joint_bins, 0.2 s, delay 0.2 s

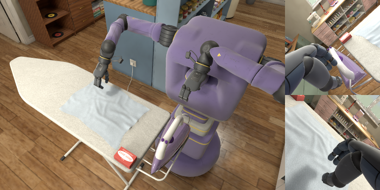R joints 118 96 -106 123 71 -60 32, 449 -446 954, 0 0 -100, 100 0 0, 32, tips 17 15 106, 26 63 106, 7 63 106. L joints 125 15 -83 120 83 -98 104, 398 2 1092, 0 0 -100, -100 1 0, 28, tips 17 -19 106, 26 -62 107, 7 -62 107. Torso joints 275. Camera 976 160 1713, -56 -37 -74, -55 83 0

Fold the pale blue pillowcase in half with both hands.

137 144 128 112 144 124 91 85 128 124 129 128 131 129 128 130 128 120 102 117 108 116 133 135 85 128 128 128 128 128 128 128 128 128 127
